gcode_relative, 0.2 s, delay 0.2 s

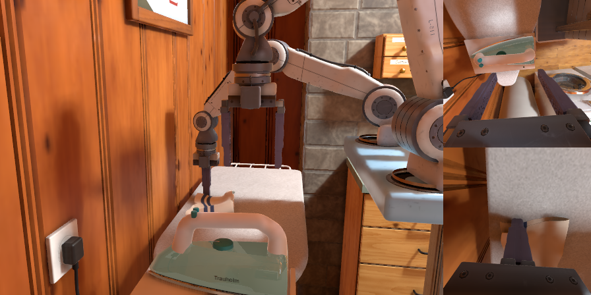R 790 -286 895, 0 0 -100, -100 0 0, 0. L 591 235 1146, -2 0 -100, -100 0 2, 80. Camera 527 915 1319, 17 -96 -21, -98 -17 0

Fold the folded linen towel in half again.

T1 G91 G1 X6.9 Y-3.6 Z4.1 A-0.2 B1.6 C3.6 S29.0
